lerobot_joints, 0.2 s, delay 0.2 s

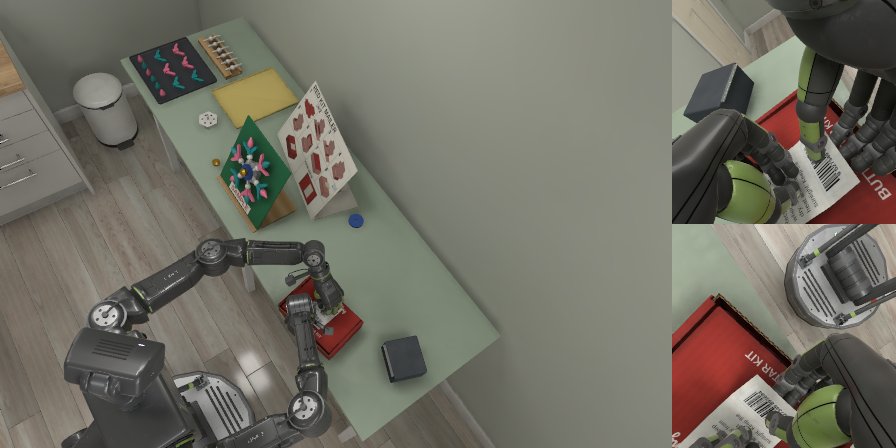R joints 106 12 -111 83 104 -73 -132, 535 -19 953, 63 19 -75, -71 -25 -66, 10, tips 15 35 124, 20 60 125, 4 60 125, -12 60 121, -28 62 109. L joints 85 10 -79 46 111 -73 -51, 586 -4 950, -10 -1 -99, -10 99 0, 2, tips 16 -40 123, 21 -57 125, 4 -58 125, -12 -58 122, -28 -60 109. Torso joints 399. Base. Camera 224 -346 2444, 34 34 -88, 82 -57 10
{"right_j1.pos": 106.3, "right_j2.pos": 12.1, "right_j3.pos": -111.1, "right_j4.pos": 83.1, "right_j5.pos": 104.2, "right_j6.pos": -73.2, "right_j7.pos": -131.5, "right_grip.pos": 10, "right_thumb_x.pos": 14.8, "right_thumb_y.pos": 34.6, "right_thumb_z.pos": 124.2, "right_index_x.pos": 20.5, "right_index_y.pos": 59.6, "right_index_z.pos": 125.4, "right_middle_x.pos": 4.1, "right_middle_y.pos": 59.7, "right_middle_z.pos": 125.5, "right_ring_x.pos": -12.3, "right_ring_y.pos": 60.2, "right_ring_z.pos": 121.3, "right_little_x.pos": -27.5, "right_little_y.pos": 61.6, "right_little_z.pos": 109.0, "left_j1.pos": 84.6, "left_j2.pos": 10.0, "left_j3.pos": -79.1, "left_j4.pos": 45.7, "left_j5.pos": 111.3, "left_j6.pos": -73.4, "left_j7.pos": -51.1, "left_grip.pos": 2, "left_thumb_x.pos": 15.6, "left_thumb_y.pos": -40.1, "left_thumb_z.pos": 122.7, "left_index_x.pos": 21.1, "left_index_y.pos": -56.7, "left_index_z.pos": 124.8, "left_middle_x.pos": 4.4, "left_middle_y.pos": -57.7, "left_middle_z.pos": 124.6, "left_ring_x.pos": -12.4, "left_ring_y.pos": -58.2, "left_ring_z.pos": 121.6, "left_little_x.pos": -28.0, "left_little_y.pos": -60.1, "left_little_z.pos": 109.2, "t1.pos": 399.2, "forward.pos": 0.0, "left.pos": 0.0, "turn_left.pos": 0.0}

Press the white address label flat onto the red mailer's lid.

{"right_j1.pos": 106.3, "right_j2.pos": 12.1, "right_j3.pos": -111.1, "right_j4.pos": 83.2, "right_j5.pos": 104.2, "right_j6.pos": -73.2, "right_j7.pos": -131.5, "right_grip.pos": 10, "right_thumb_x.pos": 15.3, "right_thumb_y.pos": 34.7, "right_thumb_z.pos": 124.2, "right_index_x.pos": 21.4, "right_index_y.pos": 59.6, "right_index_z.pos": 125.4, "right_middle_x.pos": 4.1, "right_middle_y.pos": 59.6, "right_middle_z.pos": 125.5, "right_ring_x.pos": -12.3, "right_ring_y.pos": 60.3, "right_ring_z.pos": 121.3, "right_little_x.pos": -27.5, "right_little_y.pos": 61.7, "right_little_z.pos": 108.9, "left_j1.pos": 83.2, "left_j2.pos": 10.3, "left_j3.pos": -79.2, "left_j4.pos": 47.1, "left_j5.pos": 110.4, "left_j6.pos": -71.9, "left_j7.pos": -50.7, "left_grip.pos": 5, "left_thumb_x.pos": 14.6, "left_thumb_y.pos": -35.9, "left_thumb_z.pos": 124.5, "left_index_x.pos": 20.9, "left_index_y.pos": -56.8, "left_index_z.pos": 125.1, "left_middle_x.pos": 4.4, "left_middle_y.pos": -56.5, "left_middle_z.pos": 124.9, "left_ring_x.pos": -12.4, "left_ring_y.pos": -58.9, "left_ring_z.pos": 121.6, "left_little_x.pos": -27.9, "left_little_y.pos": -60.9, "left_little_z.pos": 109.3, "t1.pos": 399.2, "forward.pos": 0.0, "left.pos": 0.0, "turn_left.pos": 0.0}
